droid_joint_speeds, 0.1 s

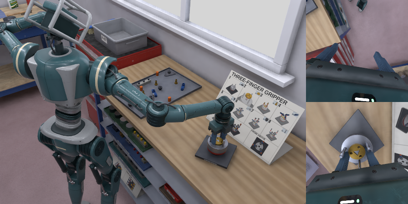R joints 107 119 -104 68 -97 88 -101, 100 -752 88, 1 0 -100, 78 -63 0, 49. L joints 115 65 -88 126 -67 103 -91, 331 249 286, 0 0 -100, -42 91 0, 110. Torso joints 479. Base. Camera -896 -809 1023, 75 29 -60, 36 -93 -1

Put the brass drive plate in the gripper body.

[0.02, 0.01, -0.03, -0.02, 0.02, -0.03, -0.01, 0.42, 0.00, 0.00, 0.00, 0.00, 0.00, 0.00, 0.00, 0.00, 0.000, 0.000, 0.000, 0.00]
